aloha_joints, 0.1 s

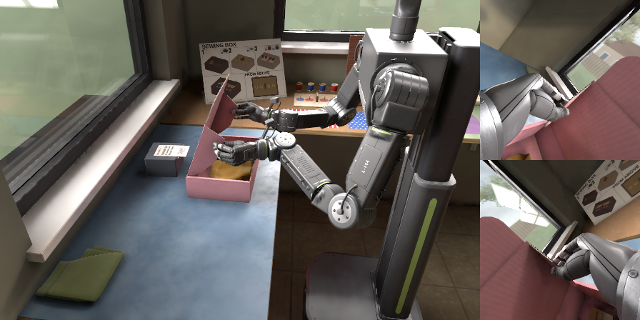R joints 11 23 -44 113 121 68 -15, 543 -133 194, 94 34 0, 34 -94 0, 3, tips 12 30 105, 18 46 106, 4 46 106, -11 43 103, -23 48 91. L joints 12 22 -45 113 120 71 -16, 539 126 194, 95 -30 0, -30 -95 0, 4, tips 12 -29 105, 18 -45 106, 4 -45 105, -11 -42 103, -23 -40 92. Torso joints 727. Base. Camera 295 1093 753, 15 -84 -52, -98 -17 -1
[0.209, 0.378, -0.793, 1.973, 2.092, 1.244, -0.272, 0.05, 0.012, -0.029, 0.105, 0.018, -0.045, 0.106, 0.004, -0.045, 0.105, -0.011, -0.042, 0.103, -0.023, -0.040, 0.092, 0.198, 0.404, -0.763, 1.979, 2.116, 1.182, -0.263, 0.04, 0.012, 0.030, 0.105, 0.018, 0.046, 0.106, 0.004, 0.046, 0.106, -0.011, 0.043, 0.103, -0.023, 0.048, 0.091, 0.727, 0.000, 0.000, 0.000]

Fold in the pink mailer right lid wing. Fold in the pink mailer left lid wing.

[0.187, 0.363, -0.775, 1.973, 2.075, 1.222, -0.277, 0.00, 0.013, -0.034, 0.104, 0.017, -0.039, 0.104, 0.004, -0.044, 0.104, -0.010, -0.038, 0.101, -0.023, -0.040, 0.092, 0.173, 0.388, -0.739, 1.979, 2.103, 1.154, -0.270, 0.01, 0.013, 0.037, 0.103, 0.018, 0.042, 0.105, 0.004, 0.041, 0.104, -0.011, 0.040, 0.101, -0.024, 0.048, 0.091, 0.727, 0.000, 0.000, 0.000]
